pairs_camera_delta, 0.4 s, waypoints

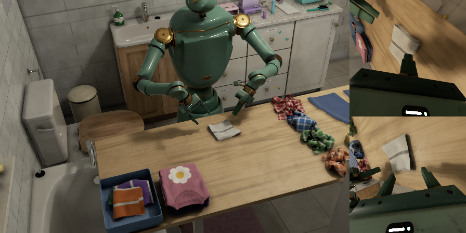R 142 3 1861, 64 64 43, -74 66 12, 70. L 317 -19 1898, -52 84 16, 61 23 76, 0. Base. Camera 1243, -7 -78 -62

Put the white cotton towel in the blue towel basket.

R: position x=+0 y=-13 z=+9 rotation rx=-12.3 ry=-11.1 rz=+2.1 | L: position x=-4 y=+4 z=-5 rotation rx=-0.1 ry=+0.6 rz=-0.7 grip=+2 | base forward=+0 left=+0 turn_left=+0.0
